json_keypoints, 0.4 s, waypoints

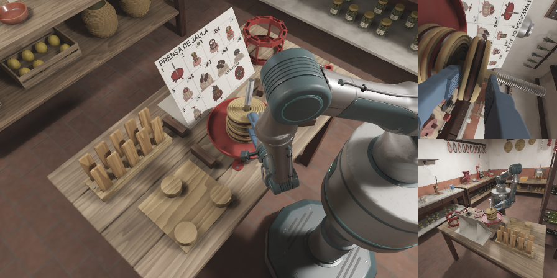R 456 82 199, 78 -61 -13, 11 -8 99, 43. Base. Camera 171 669 1029, 35 -43 -83, -79 -62 -1
{"arm": {"points": [361.6, 154.9, 214.4, 452.3, 84.4, 167.5, 459.0, 79.6, 229.9]}, "base": [0.0, 0.0, 0.000]}

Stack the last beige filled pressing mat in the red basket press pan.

{"arm": {"points": [357.4, 159.0, 215.4, 447.7, 88.7, 168.0, 454.7, 83.5, 229.2]}}
